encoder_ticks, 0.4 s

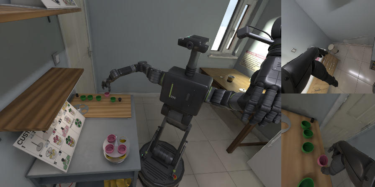R joints 105 135 -108 118 41 -79 79, 107 -670 94, 0 0 -100, 1 -100 0, 40, tips 15 9 125, 15 84 125, 6 44 74, -10 40 66, -21 39 59. L joints 131 40 -66 80 87 -115 40, 418 243 581, 0 0 -100, -100 0 0, 96, tips 15 12 123, 21 -106 124, 4 -106 125, -13 -107 122, -28 -104 102. Torso joints 325. Base. Camera 823 132 783, -72 -42 -56, -55 83 9
3246,3582,817,3394,2517,1146,2947,40,15,9,125,15,84,125,6,44,74,-10,40,66,-21,39,59,3534,2504,1291,2961,3042,740,2499,96,15,12,123,21,-106,124,4,-106,125,-13,-107,122,-28,-104,102,325,0,0,2048

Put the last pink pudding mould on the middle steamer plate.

3245,3599,797,3372,2501,1187,2941,39,15,9,125,15,83,125,6,44,74,-10,41,65,-21,40,58,3534,2504,1291,2959,3041,741,2498,96,15,12,123,21,-106,124,4,-106,125,-13,-107,122,-28,-104,102,325,0,0,2048
